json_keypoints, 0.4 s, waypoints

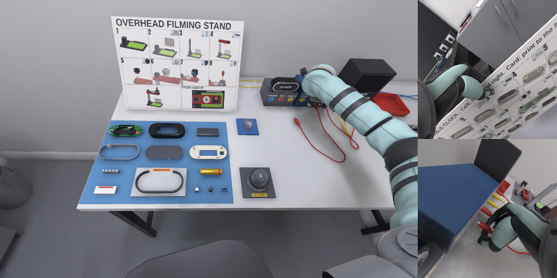R 540 -561 830, 25 -6 -97, -21 -98 0, 3, tips 15 27 90, 15 48 92, 5 37 55. L -128 631 768, 0 -1 -100, 0 -100 1, 0, tips 12 -38 104, 17 -48 105, 3 -48 105. Base. Head -14 46. Camera 152 -20 1322, 55 -17 -82, -24 -97 4
{"right": {"points": [509.3, -553.9, 946.0, 541.9, -549.6, 830.0, 537.1, -571.9, 830.1], "thumb": [14.7, 27.1, 90.5], "index": [15.3, 48.0, 91.6], "middle": [5.5, 37.0, 55.4]}, "left": {"points": [-127.1, 632.2, 887.7, -127.6, 620.8, 767.8, -127.5, 640.8, 767.6], "thumb": [12.2, -38.1, 103.7], "index": [16.9, -47.7, 104.6], "middle": [2.6, -47.6, 104.9]}, "base": [0.0, 0.0, 0.000], "head": [-0.250, 0.798]}

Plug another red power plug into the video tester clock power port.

{"right": {"points": [517.6, -555.9, 945.4, 550.1, -552.8, 829.5, 545.9, -572.3, 829.6], "thumb": [14.7, 29.6, 89.7], "index": [15.5, 45.6, 90.3], "middle": [5.5, 37.0, 55.6]}, "left": {"points": [-127.0, 632.1, 888.6, -127.6, 620.8, 768.7, -127.5, 640.8, 768.5], "thumb": [15.6, -63.1, 89.7], "index": [16.4, -30.3, 96.0], "middle": [3.7, -38.4, 99.9]}, "base": [0.0, 0.1, 0.000]}
